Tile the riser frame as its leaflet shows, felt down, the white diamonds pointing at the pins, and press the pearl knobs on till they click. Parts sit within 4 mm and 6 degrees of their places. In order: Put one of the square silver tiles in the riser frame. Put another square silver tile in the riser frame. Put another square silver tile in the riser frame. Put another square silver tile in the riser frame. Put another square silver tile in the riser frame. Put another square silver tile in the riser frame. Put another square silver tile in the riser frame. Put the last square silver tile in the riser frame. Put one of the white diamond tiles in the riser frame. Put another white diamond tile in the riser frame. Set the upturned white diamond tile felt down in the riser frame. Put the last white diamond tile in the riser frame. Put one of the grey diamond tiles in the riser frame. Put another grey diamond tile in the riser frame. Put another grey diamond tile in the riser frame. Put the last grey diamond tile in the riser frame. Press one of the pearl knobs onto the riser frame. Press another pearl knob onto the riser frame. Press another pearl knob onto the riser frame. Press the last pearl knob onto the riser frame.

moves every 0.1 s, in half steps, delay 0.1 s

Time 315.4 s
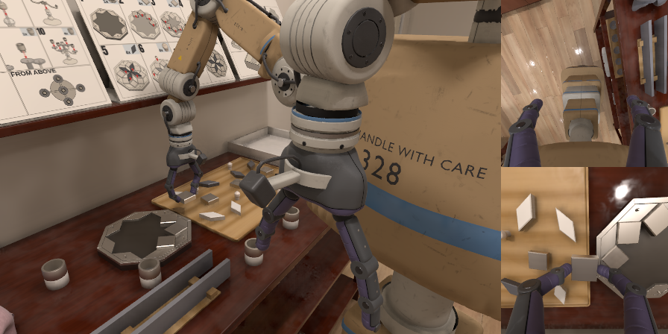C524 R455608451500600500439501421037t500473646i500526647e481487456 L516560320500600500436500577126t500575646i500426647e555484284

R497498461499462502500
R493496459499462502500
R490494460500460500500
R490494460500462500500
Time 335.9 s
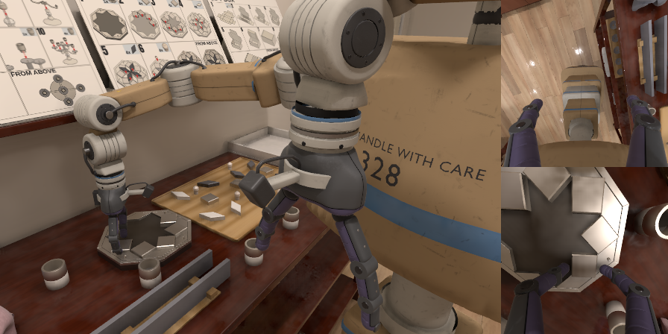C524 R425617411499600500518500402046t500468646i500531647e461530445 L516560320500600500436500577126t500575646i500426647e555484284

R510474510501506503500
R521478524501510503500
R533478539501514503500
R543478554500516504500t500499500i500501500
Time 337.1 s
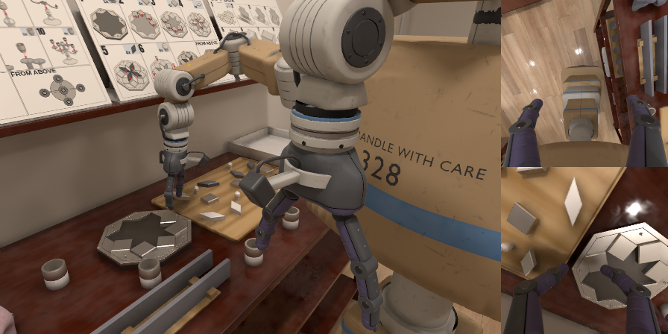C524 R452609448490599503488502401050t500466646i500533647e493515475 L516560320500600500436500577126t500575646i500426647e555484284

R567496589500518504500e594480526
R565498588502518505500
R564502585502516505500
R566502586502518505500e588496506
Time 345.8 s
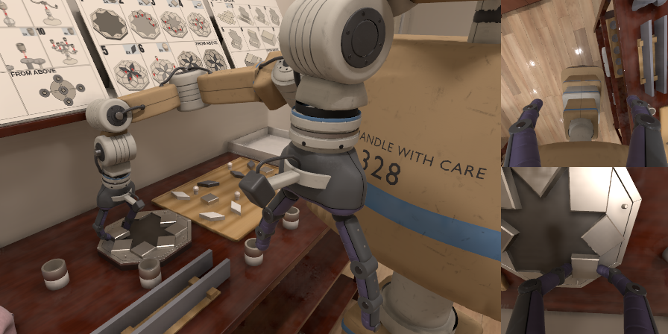C524 R417618422482597514442500418036t500473646i500526647e465534449 L516560320500600500436500577126t500575646i500426647e555484284

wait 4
Rt500504499i500495499
Rt500501500i500499500
Rt500498500i500502500
Rt500496500i500504500
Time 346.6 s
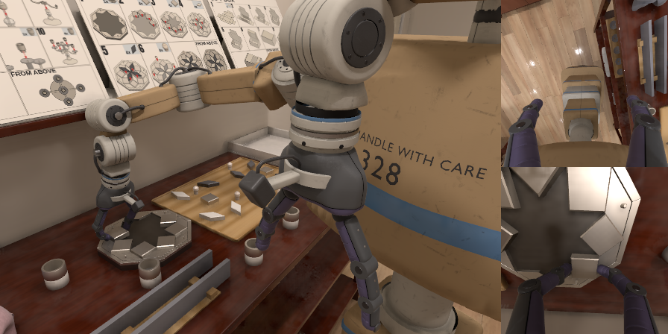C524 R417618422482597514442500418038t500472646i500527647e465534449 L516560320500600500436500577126t500575646i500426647e555484284

Rt500496500i500504500
hold
hold
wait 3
R503490499
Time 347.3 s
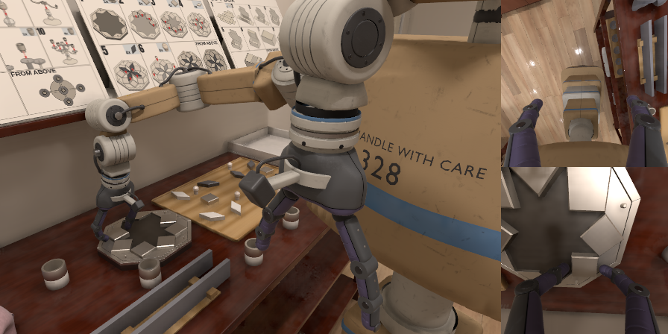C524 R417618422482597513442500418046t500468646i500531647e465534449 L516560320500600500436500577126t500575646i500426647e555484284

R504484500e497488501
R503478502
R503474502
R511474509
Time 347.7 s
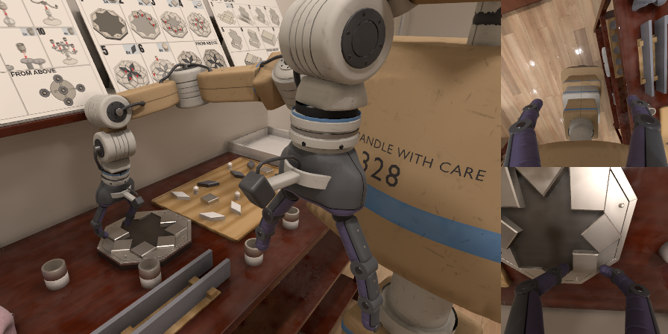C524 R417616422481597513442500418046t500468646i500531647e465532450 L516560320500600500436500577126t500575646i500426647e555484284

R521478519500502500500
R537478537
R550478549500504500500i500501500
R562482565500504500500
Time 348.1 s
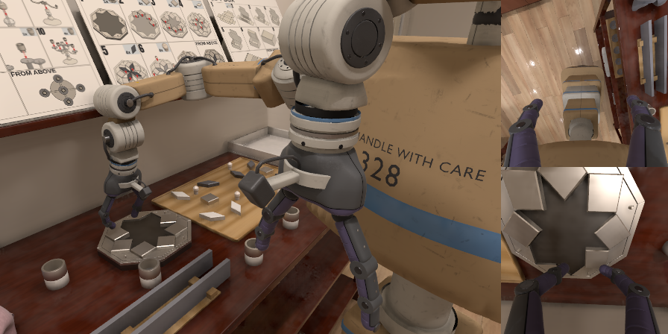C524 R422611427481597514441500419046t500468646i500531647e468529454 L516560320500600500436500577126t500575646i500426647e555484284

R569486574t500499500
R577490583500502500500
R579492584500504500500i500501500
R576492580e571438538
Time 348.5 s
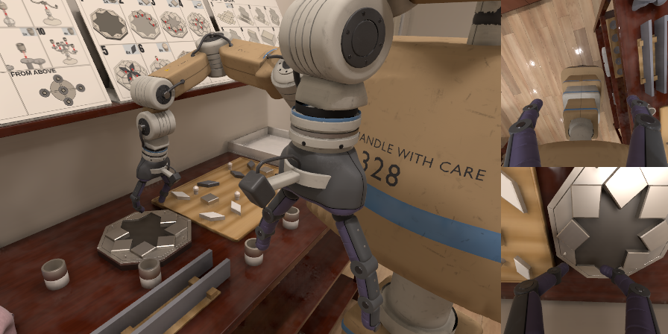C524 R437610443481597515439500420048t500467646i500532647e480515466 L516560320500600500436500577126t500575646i500426647e555484284

R575492582500504500500t500499500i500501500
R573494578
R570494579500502500500i500501500
R570494579500502500500e572464518
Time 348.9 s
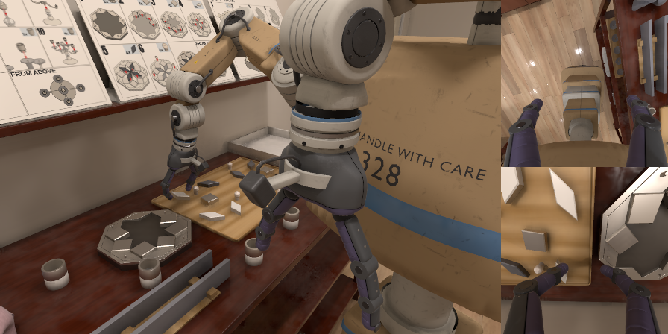C524 R452609460481597516438500422049t500467646i500533647e495503473 L516560320500600500436500577126t500575646i500426647e555484284

R572496580500504500500
R575496579
R576496580500504500500
R578496581
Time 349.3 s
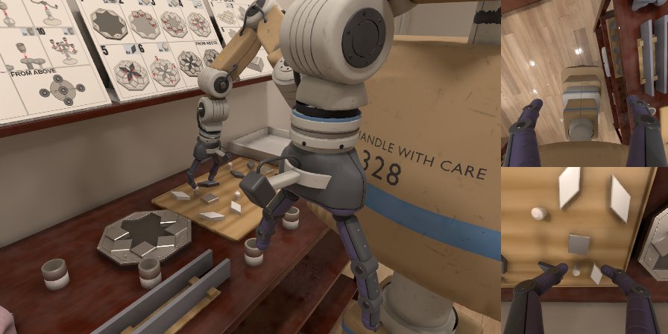C524 R466609476481597516436500423050t500466646i500533647e510496476 L516560320500600500436500577126t500575646i500426647e555484284

R577498578499502502500
R575498579499504502500
R573498578e526484494
R571498577500504500500e493478492
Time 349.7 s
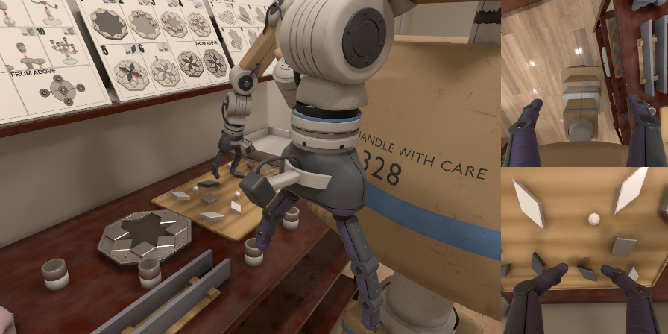C524 R484609495481597516434499425050t500466646i500533647e525492476 L516560320500600500436500577126t500575646i500426647e555484284

R571498582e493488496
R572500580502502501500
R575504579502504501500
R576508577502504501500
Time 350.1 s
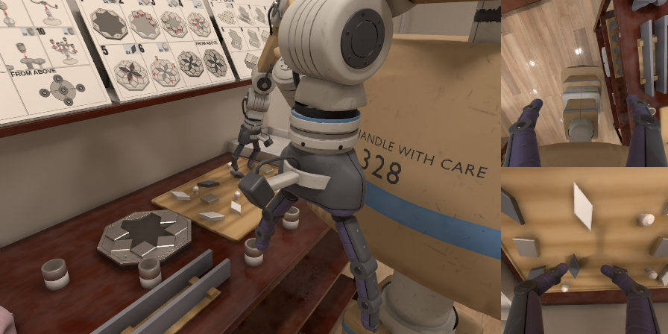C524 R498610512481597517432499427050t500466646i500533647e528492476 L516560320500600500436500577126t500575646i500426647e554484284

R573512574
R562518565502504501500
R552524555
R536526539
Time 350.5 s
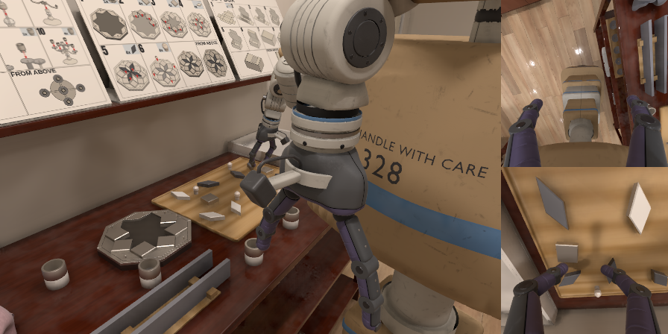C524 R510613524480597517431499428050t500466646i500533647e534498478 L516560320500600500436500577126t500575646i500426647e554484284

R525524525503502499500
R514522512
R508520502
R501516498
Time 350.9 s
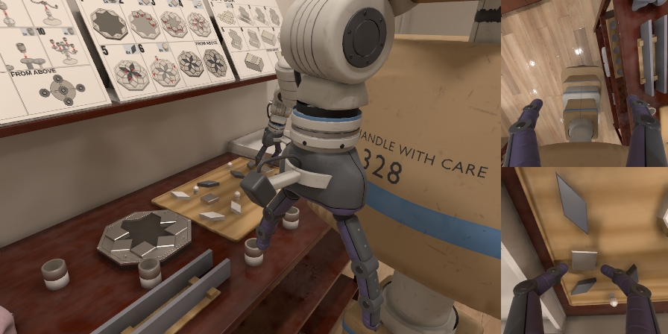C524 R515619529481596518430500428050t500466646i500533647e537507480 L516560320500600500436500577126t500575646i500426647e554484284

R501514498
R501510498e508520502
R501504498
hold
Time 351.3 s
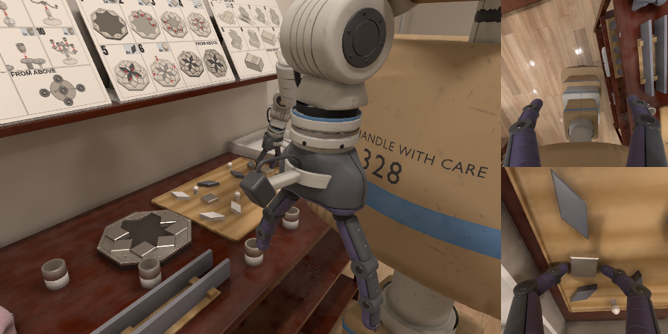C524 R515622529481596518430500429050t500466646i500533647e539510480 L516560320500600500436500577126t500575646i500426647e554484284

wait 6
R501498498
hold
hold
hold
hold
R504498498
hold
hold
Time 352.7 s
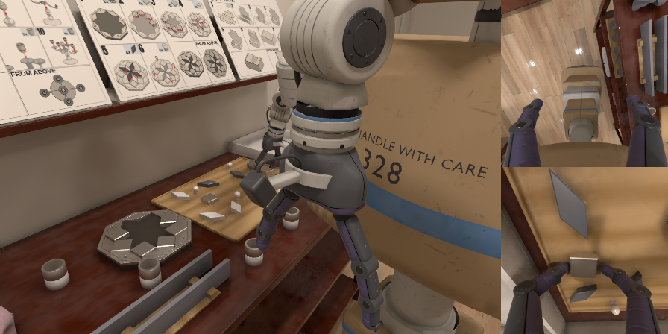C524 R515622529481596519430500429050t500466646i500533647e540511480 L516560320500600500436500577126t500575646i500426647e554484284

hold
Rt500505500i500495500
hold
Rt500505500i500495500
Rt500506500i500495500
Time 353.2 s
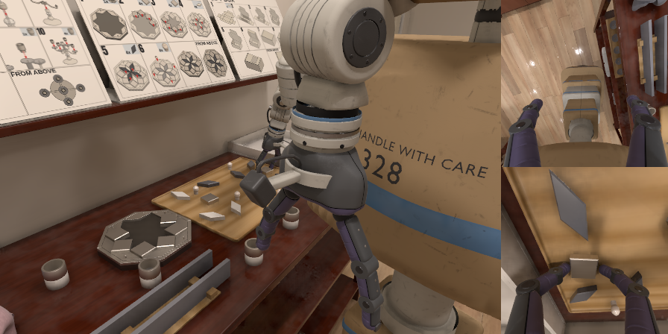C524 R515622529481596519430500429042t500470646i500529647e540511480 L516560320500600500436500577126t500575646i500426647e554484284

Rt500506500i500495500
Rt500501500i500499500
Rt500504498i500493498
Rt500507498i500488497
Rt500507498i500489497
Rt500507498i500489497
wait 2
R503490499
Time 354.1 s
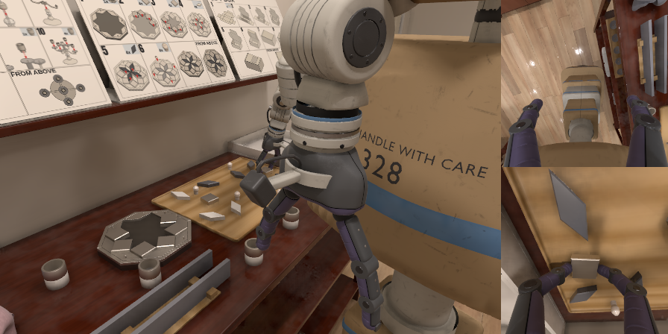C524 R515622529481596519430500429036t500473646i500527646e540511480 L516560320500600500436500577126t500575646i500426647e554484284

R503482499
R503474499
R502468497
R497466494
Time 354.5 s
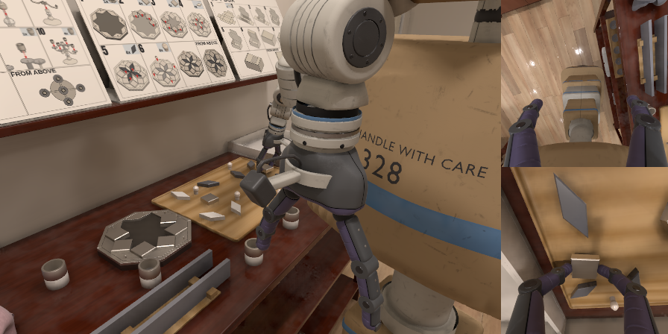C524 R515618529481596519430500429036t500473646i500527646e540507479 L516560320500600500436500577126t500575646i500426647e554484284

R490468485500498500500
R476466473
R464466461497496501500
R452472447
